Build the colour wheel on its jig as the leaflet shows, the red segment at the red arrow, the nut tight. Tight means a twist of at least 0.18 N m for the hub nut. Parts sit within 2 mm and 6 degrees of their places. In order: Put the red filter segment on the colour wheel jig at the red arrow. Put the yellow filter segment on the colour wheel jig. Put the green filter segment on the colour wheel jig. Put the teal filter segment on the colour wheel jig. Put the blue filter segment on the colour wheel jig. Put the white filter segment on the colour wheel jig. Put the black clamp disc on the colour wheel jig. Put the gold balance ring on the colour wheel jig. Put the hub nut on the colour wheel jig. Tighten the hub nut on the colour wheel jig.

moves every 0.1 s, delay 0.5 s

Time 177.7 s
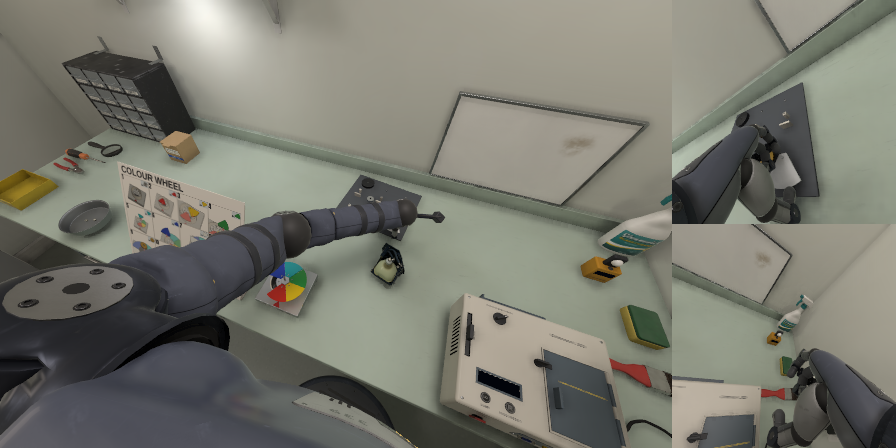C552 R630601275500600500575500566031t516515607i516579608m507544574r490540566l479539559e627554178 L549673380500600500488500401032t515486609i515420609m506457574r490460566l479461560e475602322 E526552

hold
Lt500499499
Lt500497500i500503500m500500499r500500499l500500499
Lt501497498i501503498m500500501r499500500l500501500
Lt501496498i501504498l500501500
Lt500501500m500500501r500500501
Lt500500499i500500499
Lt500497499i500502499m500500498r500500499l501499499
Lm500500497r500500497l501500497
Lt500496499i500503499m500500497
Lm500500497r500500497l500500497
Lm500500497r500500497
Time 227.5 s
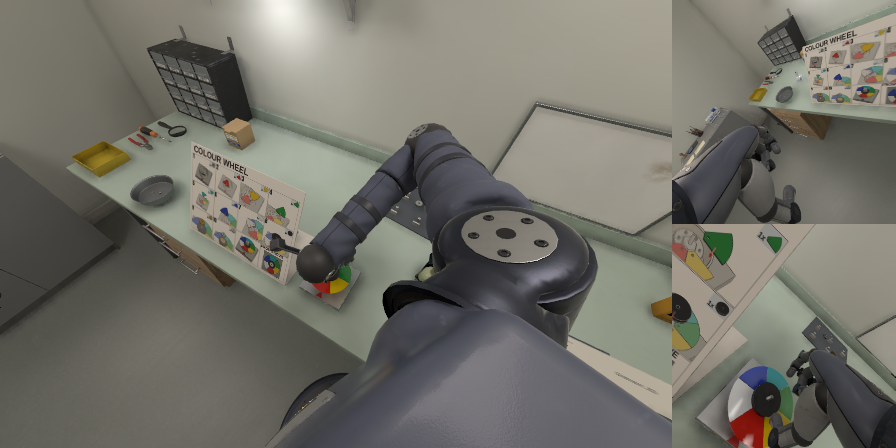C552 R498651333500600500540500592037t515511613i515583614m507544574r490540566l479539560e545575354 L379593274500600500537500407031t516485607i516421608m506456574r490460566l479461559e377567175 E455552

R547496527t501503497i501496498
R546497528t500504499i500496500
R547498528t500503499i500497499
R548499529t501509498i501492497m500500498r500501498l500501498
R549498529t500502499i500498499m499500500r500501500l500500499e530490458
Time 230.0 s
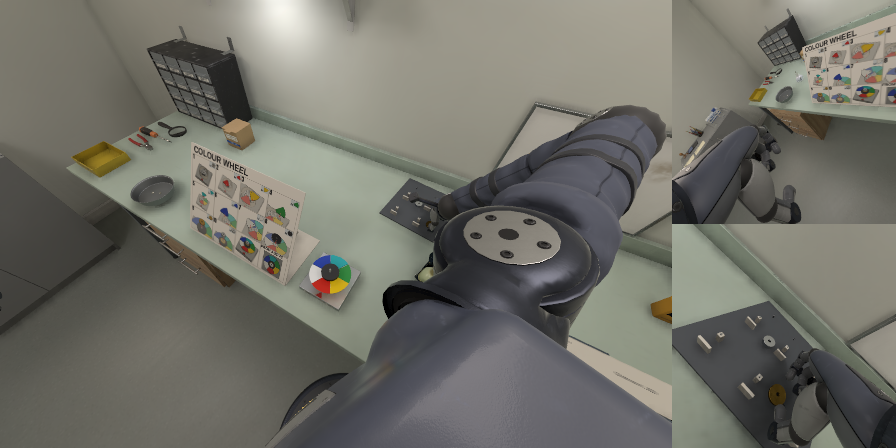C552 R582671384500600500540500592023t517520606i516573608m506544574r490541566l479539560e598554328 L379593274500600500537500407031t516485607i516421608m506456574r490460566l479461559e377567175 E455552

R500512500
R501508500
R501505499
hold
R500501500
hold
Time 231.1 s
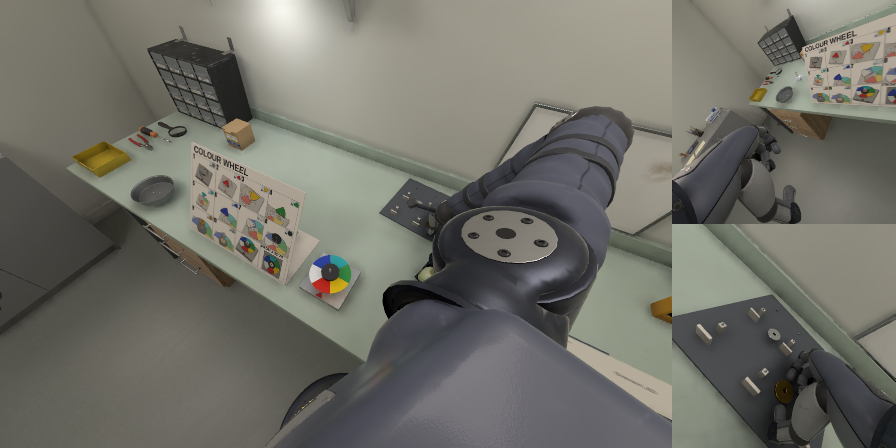C552 R583677384500600500540500592023t517520606i516573607m506544574r490541566l479539560e594557333 L379593274500600500537500407031t516485607i516421608m506456574r490460566l479461559e377567175 E455552

Ri501495500
Ri501495500
Rt500502500i501495500
Rt499497500i500499500
Rt500500499i500498499m500500499r500500499l500500499
Rt500502499m500500497r500500497l500500497
Rt500504499i500496499
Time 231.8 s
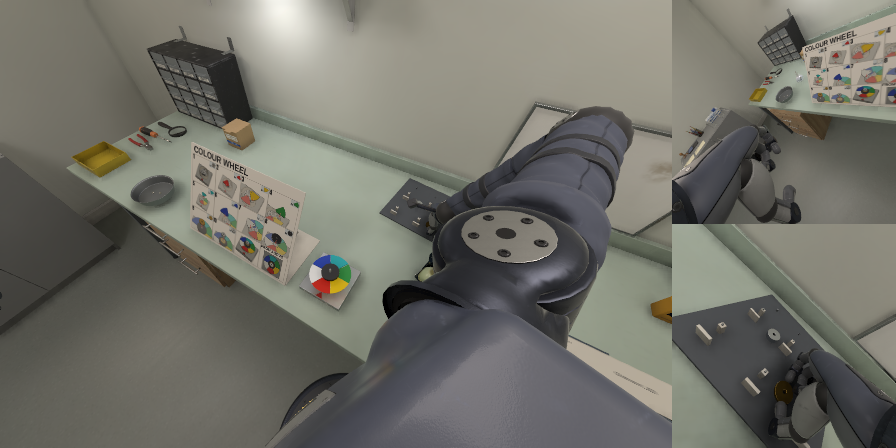C552 R583677384500600500540500592017t517524606i517570608m506544574r490541566l479539560e594557333 L379593274500600500537500407031t516485607i516421608m506456574r490460566l479461559e377567175 E455552

Rm500500497r500500497
Rt500503499i501495499m500500497r500500497l501501498
Rt500504499m500500497l501501498
Rt500505498i501494498m500500497r500500497l501501498
Ri501493497m500500497r500500497l500500498
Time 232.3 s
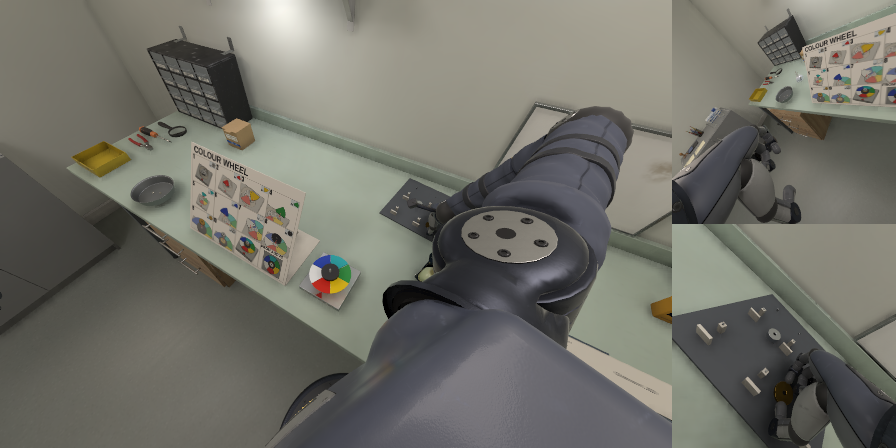C552 R583677384500600500540500592016t517524606i517567607m506544572r490541564l478539558e594557333 L379593274500600500537500407031t516485607i516421608m506456574r490460566l479461559e377567175 E455552

hold
Rt500505498m500500497r500501497l500500498
R501500501
R501498501
R500496500m500501498r499501499l500501499
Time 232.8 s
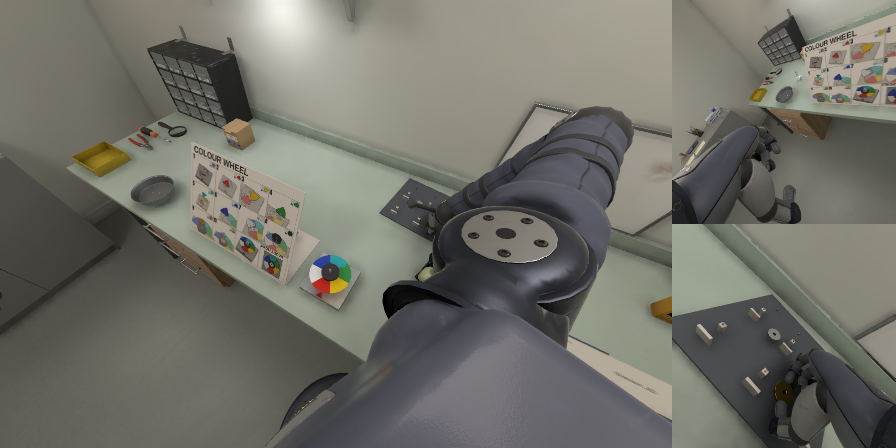C552 R583677384500600500540500592015t517525606i517567608m506544568r490541560l479540555e594557333 L379593274500600500537500407031t516485607i516421608m506456574r490460566l479461559e377567175 E455552

R499494500
R500492500
R500491500e505495496
R500490500e504493496
R500490500e504493496 Le499498499
R500493500
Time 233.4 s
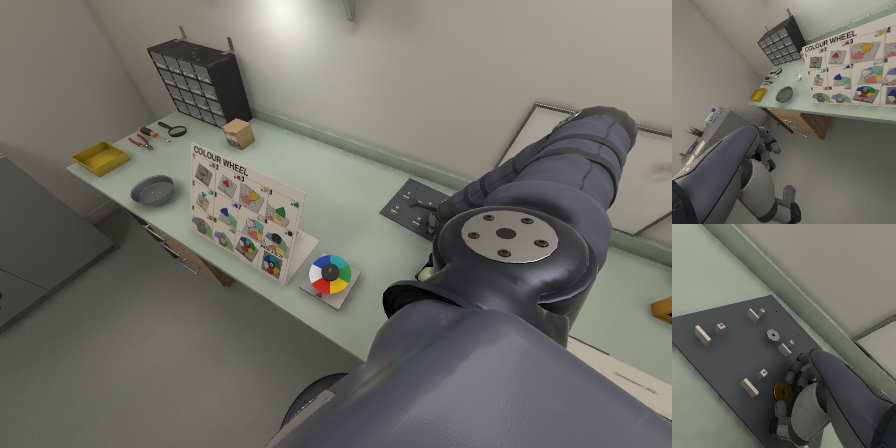C552 R583676384500600500540500592015t517525607i517567607m506544564r490541557l479540552e595556332 L379593274500600500537500407031t516485607i516421608m506456574r490460566l479461559e377567175 E455552

R500497499
hold
hold
hold
R500488499
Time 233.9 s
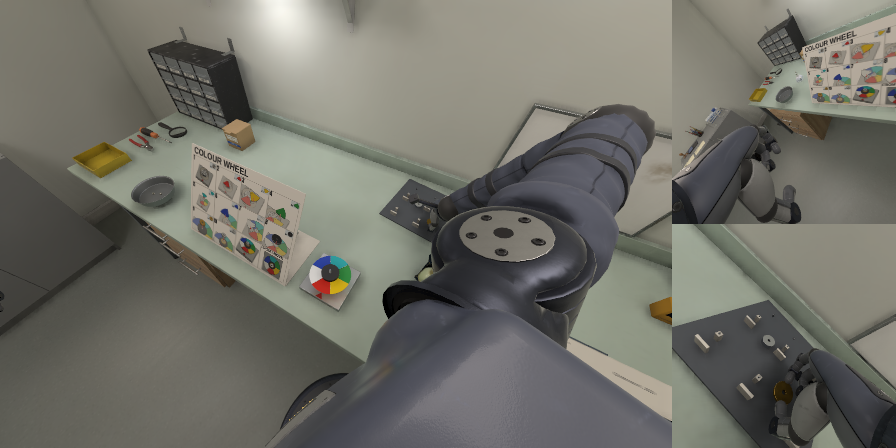C552 R583672384499600500540500591016t517525607i517567607m506545563r490542557l478541552e597554330 L379594274500600500537500407031t516485607i516421608m506456574r490460566l479461559e377566175 E455552

R498475498
R493462495
R486454492
R477454487
R468461482e511490480
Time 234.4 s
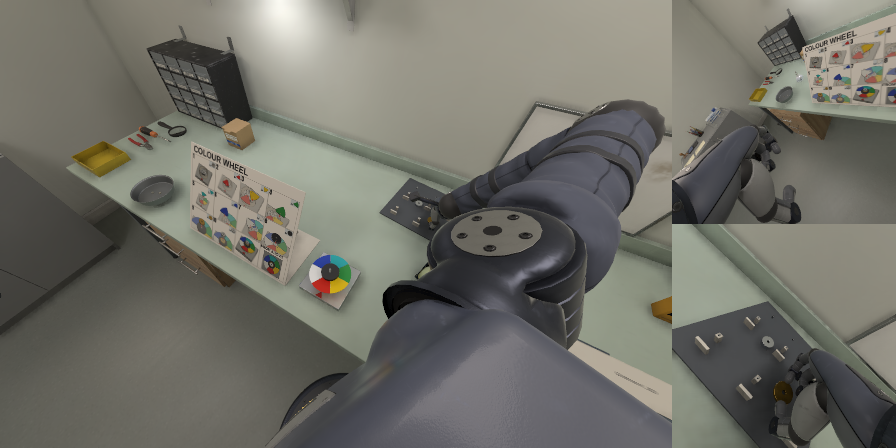C552 R583670384500600500540500592016t517525607i517567607m506545563r490542557l478541552e598553329 L379593274500600500537500407031t516485607i516421608m506456574r490460566l479461559e377566175 E455552

R460471477e506495490
R456479474e501501500 Le500502501
R453488473
R452494473
R452498473
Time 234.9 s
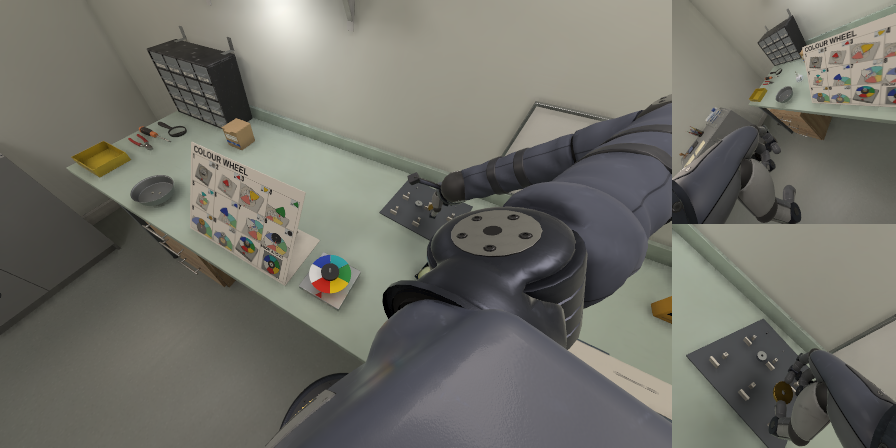C552 R575648380500600500540500592016t517525607i517567607m506545563r490542557l478541552e605543318 L379593274500600500537500407031t516485607i516421608m506456574r490460566l479461559e377566175 E455552

R453501471
R454502471
R453501471
R452500471
R452501471
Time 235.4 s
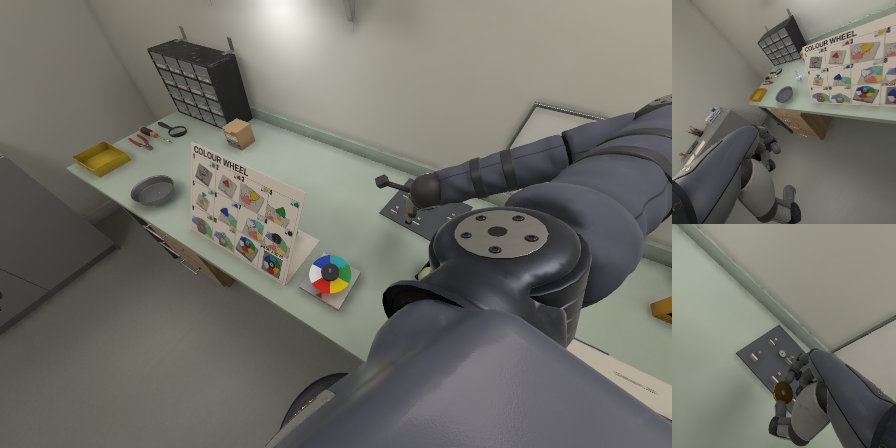C552 R551640366500600501540500592016t517525607i517567607m506545563r490542557l478541552e605545319 L379593274500600500537500407031t516485607i516421608m506456574r490460566l479461559e377567175 E455552

R452503471
R453506472e443531530
R456511473e440530524
R458515474e441531516
R465521477e450530508
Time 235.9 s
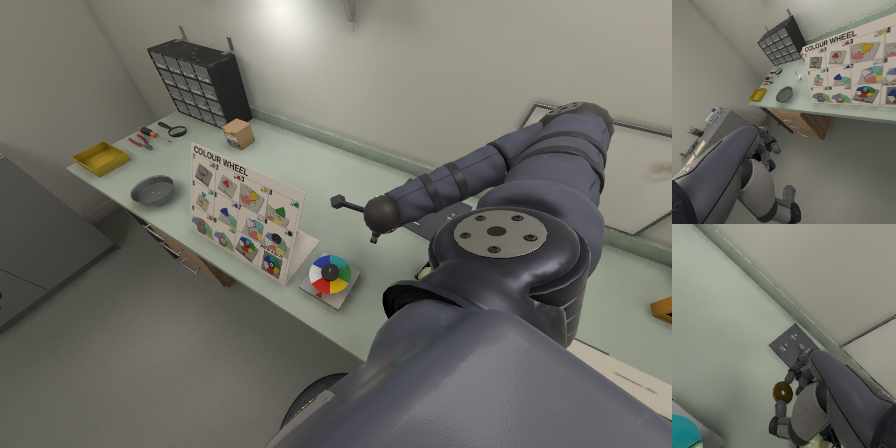C552 R526641350500600500540500592016t517525607i517567607m506545563r490542557l478541552e590557337 L379593274500600500537500407031t516485607i516421608m506456574r490460566l479461559e377567175 E455552

R473524483
R484524491
R493521496
R498516499
R499509499
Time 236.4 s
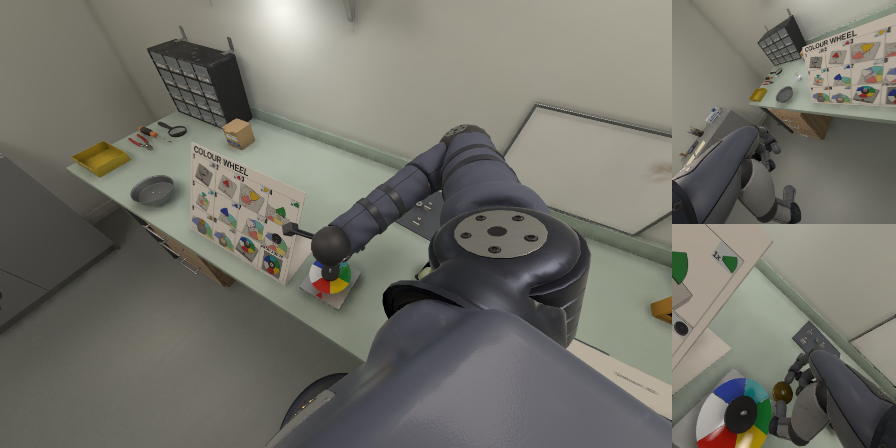C552 R502646335500600500540500592015t517525607i517567607m506545563r490542557l478541552e560574351 L379593274500600500537500407031t516485607i516421608m506456574r490460566l479461559e377567175 E455552

R499504499
Rt498505498i501493498r500501499l500501499
R500500500
hold
hold
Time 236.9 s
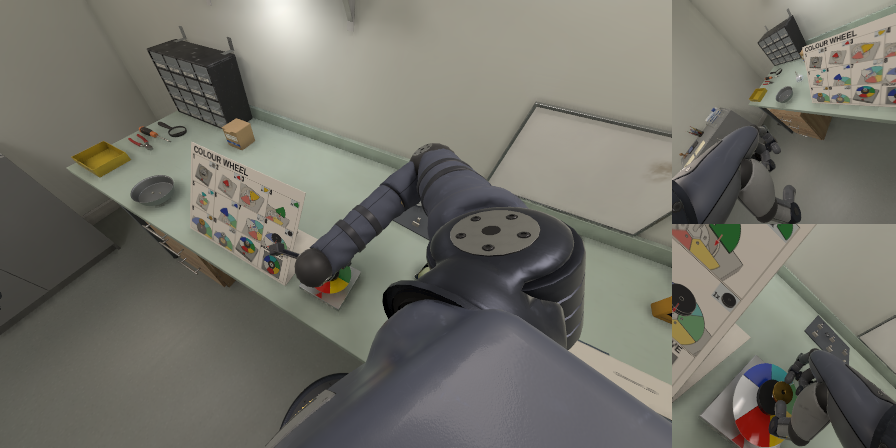C552 R496657332500600500540500592015t517525607i517567607m506545563r490542557l478541552e548584350 L379593274500600500537500407031t516485607i516421608m506456574r490460566l479461559e377567175 E455552

hold
hold
Rt501505497
R500500500
hold
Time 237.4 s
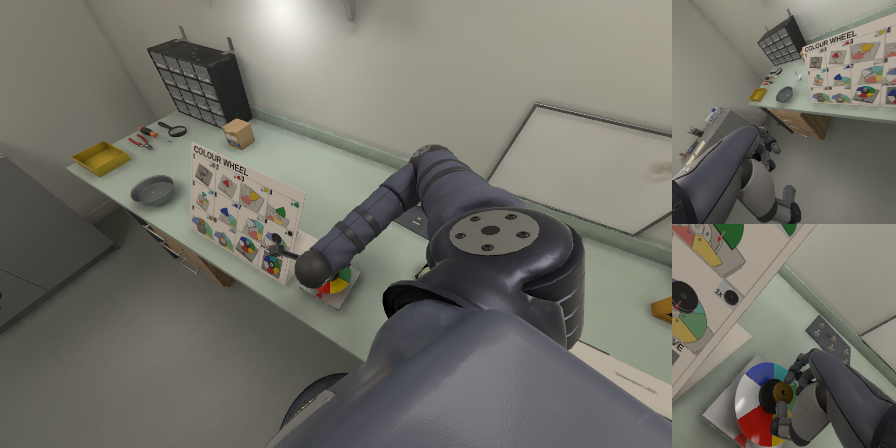C552 R496658332500600500540500592015t516525607i517567608m506545563r490543556l478542551e548584350 L379593274500600500537500407031t516485607i516421608m506456574r490460566l479461559e377567175 E455552

R500502500
R500503500
R500504500
R500505500
R500506500
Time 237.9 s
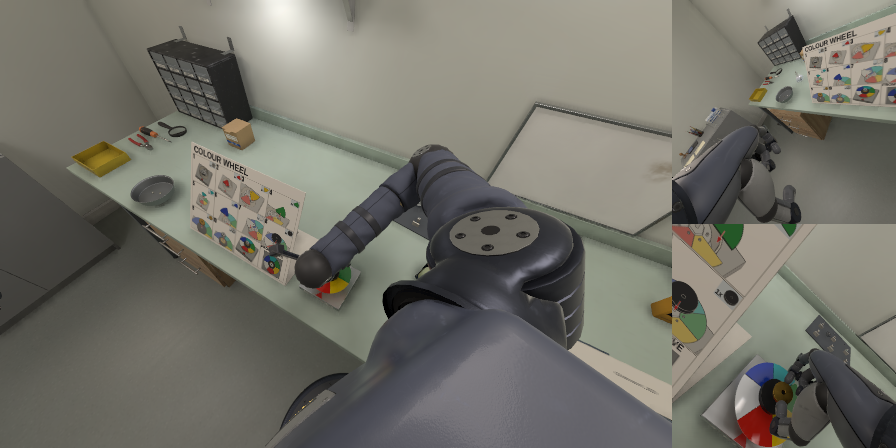C552 R496658332500600500540500592015t517526607i517567608m506545563r490543556l478542551e548584350 L379593274500600500537500407031t516485607i516421608m506456574r490460566l479461559e377567175 E455552

R500506500
R500505500
R500505501
R500504501
hold
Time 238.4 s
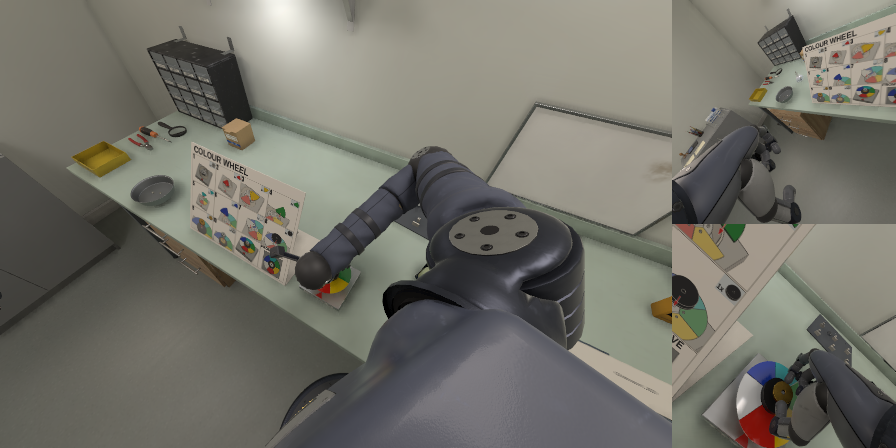C552 R496660332500600500540500592015t517526607i517567608m506545563r490543556l478542551e548585350 L379593274500600500537500407031t516485607i516421608m506456574r490460566l479461559e377567175 E455552

hold
R500501500t499504499i501494498
Rt500501499i500498499
Rt500499500i500501500
Rt500498500i500502500
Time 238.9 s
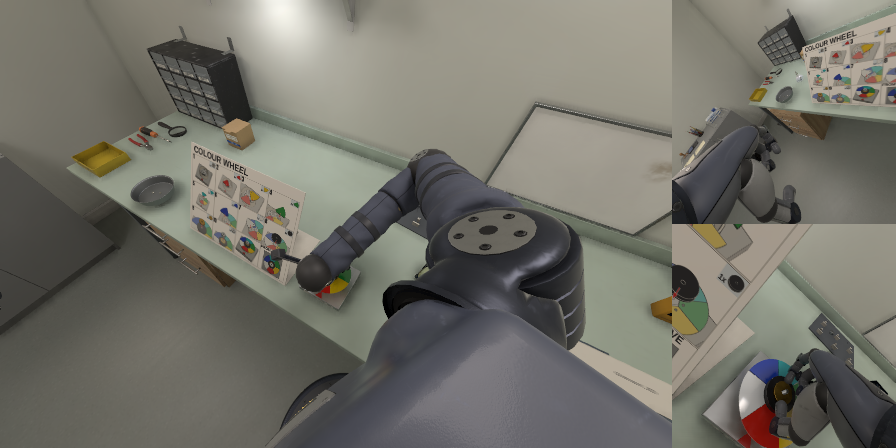C552 R496662332500600500540500592015t517526607i517567608m506545563r490543556l478542551e548586350 L379593274500600500537500407031t516485607i516421608m506456574r490460566l479461559e377567175 E455552

Rt500496500i500504500
Rt499495500i499505500
Rt500497500i499505500m500499505r500498504l501498503
Rm500498507r500499504l501497504
Rm500499508r500498507l500498504
R500498500m500500506l501498503
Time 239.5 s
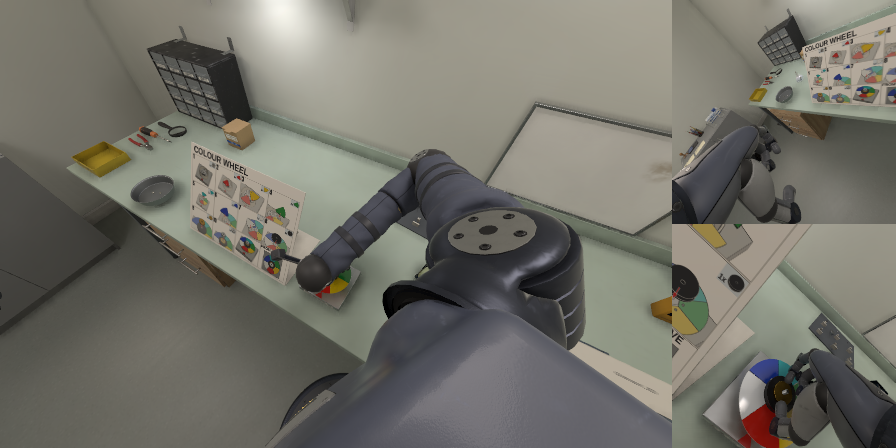C552 R496662332500600500540500592016t517525607i517568608m506545563r490543556l478542551e548586349 L379593274500600500537500407031t516485607i516421608m506456574r490460566l479461559e377567175 E455552

R500497500m500500504r500500504l501498503
R500496500m500500503r500500502l501499503
R500496500r500500502
R501493500r500500502e499495502
R501490500r500500502l500501501
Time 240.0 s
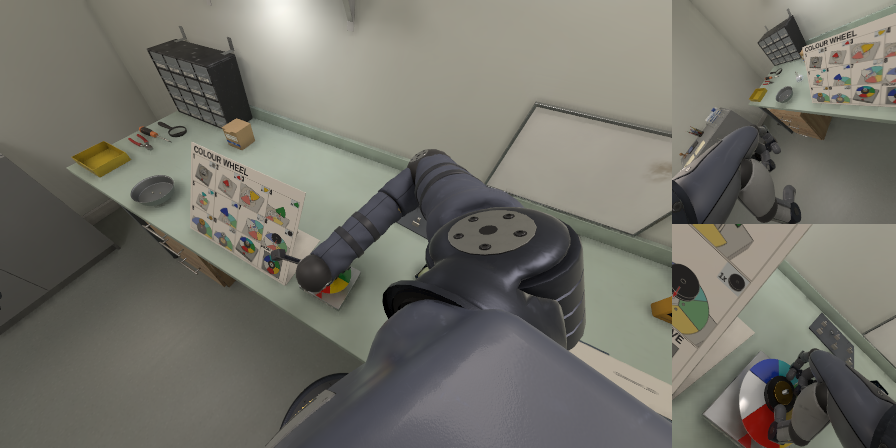C552 R496662332500600500540500592023t516520607i516574608m506543568r490541559l478540554e548587349 L379593274500600500537500407031t516485607i516421608m506456574r490460566l479461559e377567175 E455552

R500488500
R499489500l500500501
R499493500
hold
hold
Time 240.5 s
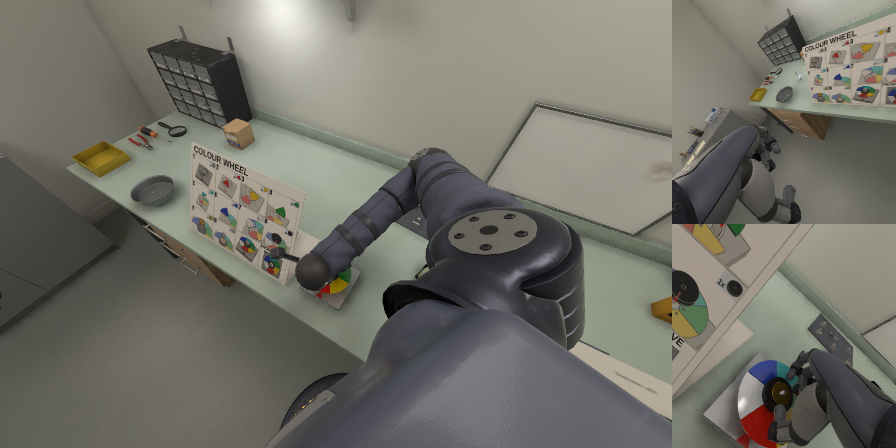C552 R496660332500600500540500592023t517520607i516574608m506543574r490541565l479538558e548585350 L379593274500600500537500407031t516485607i516421608m506456574r490460566l479461559e377567175 E455552

hold
R503490502
R507479506
R516472515
R525471524
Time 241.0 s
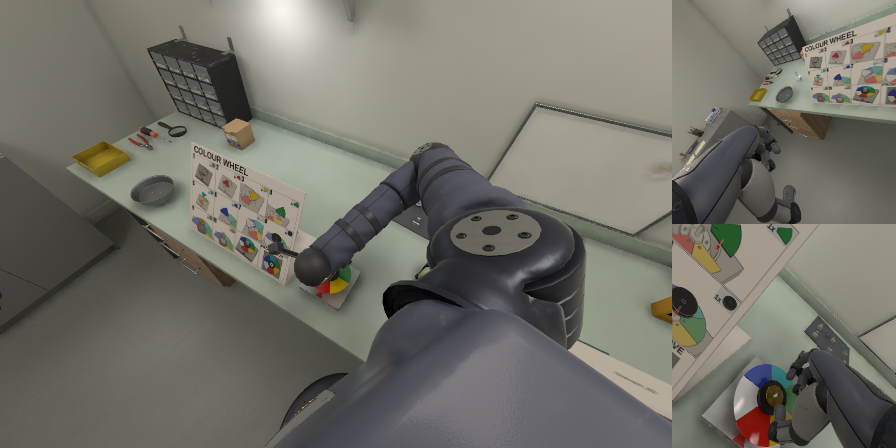C552 R496656332500600500540500592023t517520607i516574608m506543574r490541566l478539559e548583351 L379593274500600500537500407031t516485607i516421608m506456574r490460566l479461559e377567175 E455552

R533477531e549464494
R538485534t500501500i500499500
R540491536t500504499i501496499m500500499r500500499l501501500
R540495536t500502500i500497500m500501500r500499500
R540497536t500504499i500495499m500500499r500500499
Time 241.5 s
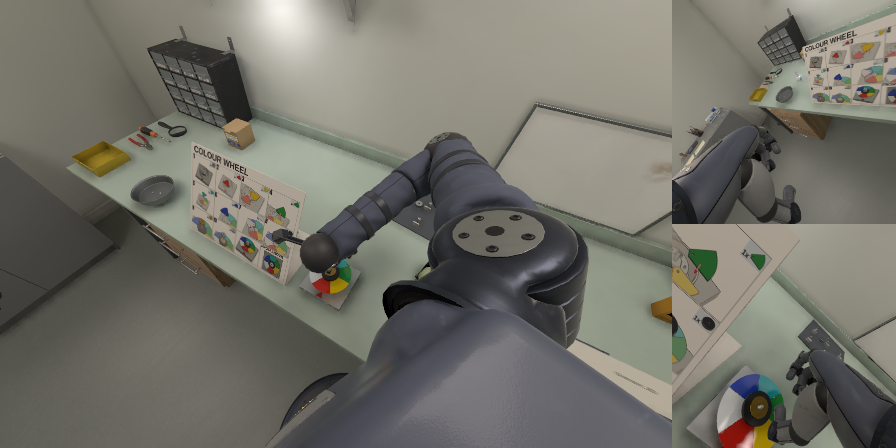C552 R501647337500600500540500592023t517520607i516574608m506543574r490541566l478539559e554578351 L379593274500600500537500407031t516485607i516421608m506456574r490460566l479461559e377567175 E455552

R541498536t501500500i500499500m500500501r500500501
R541499537t500499500i500501500
R540500537i500502500
R540501536t500499500
R541501536
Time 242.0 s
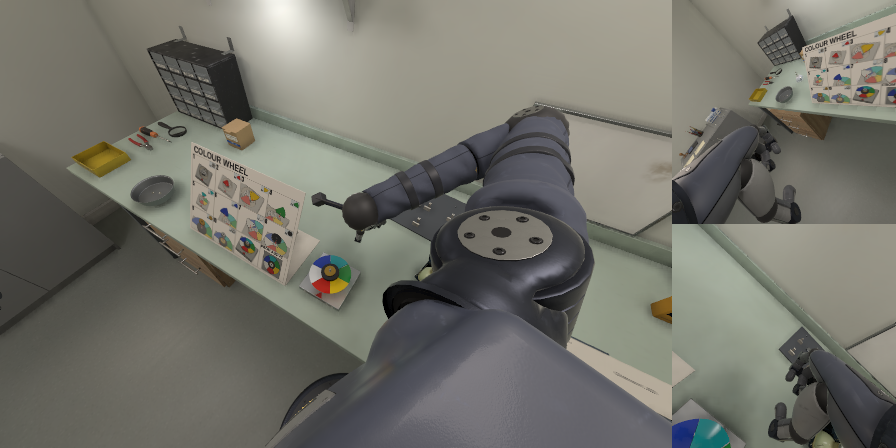C552 R521641355500600500540500592019t517523606i517571608m506544574r490540566l479539559e581562343 L379593274500600500537500407031t516485607i516421608m506456574r490460566l479461559e377567175 E455552

R541501536e515492483
R540502537
R539504537
R539508536
R537514534
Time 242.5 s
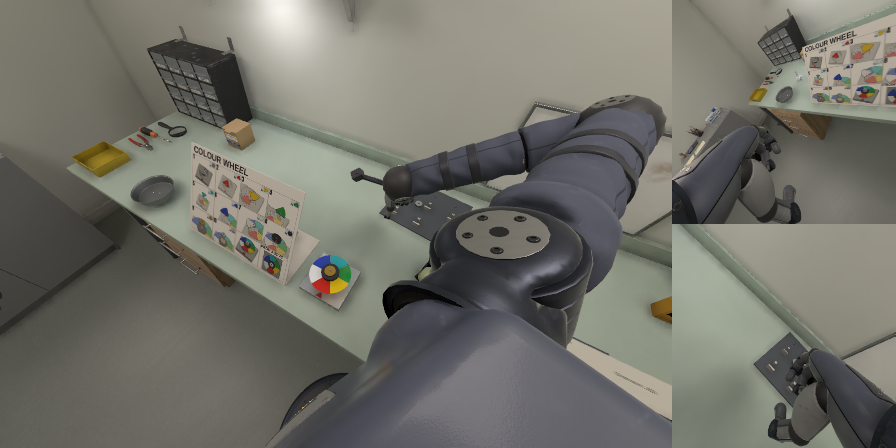C552 R542641375500600500540500592020t517523606i517571607m506543574r490540567l479540559e597552330 L379593274500600500537500407031t516485607i516421608m506456574r490460566l479461559e377567175 E455552

R535522532
R529531529
R522538524
R514539515
R508537507
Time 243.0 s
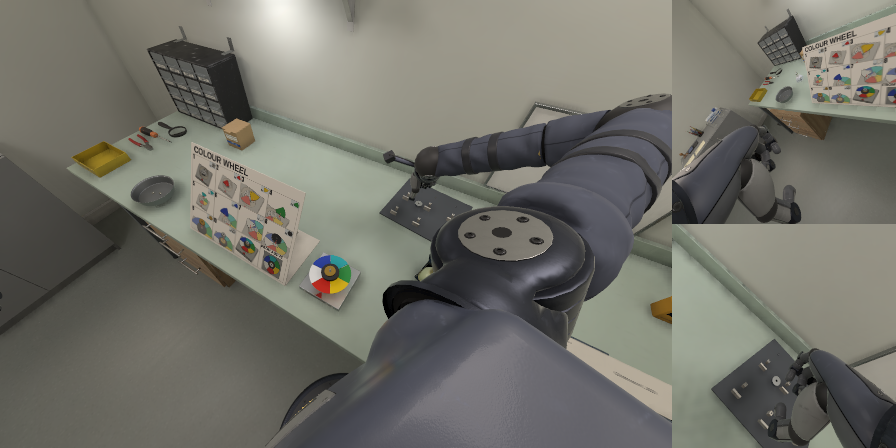C552 R564644394500600500540501592020t517523606i517571607m506543574r490540567l479540559e601549325 L379593274500600500537500407031t516485607i516421608m506456574r490460566l479461559e377567175 E455552

R504531502
R501524500
R500516500
R500509500
R500504500
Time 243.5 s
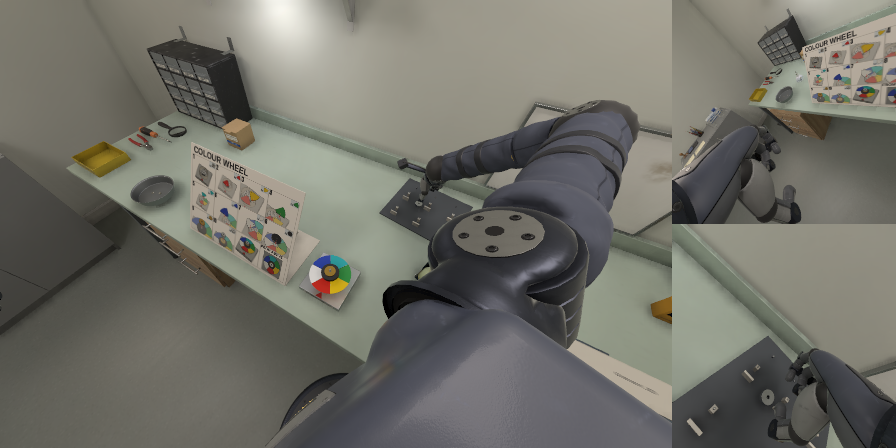C552 R576659406499600500540501592020t517523606i517571607m506543574r490540567l479540559e594555333 L379593274500600500537500407031t516485607i516421608m506456574r490460566l479461559e377567175 E455552

hold
hold
hold
R499502499
R499505499
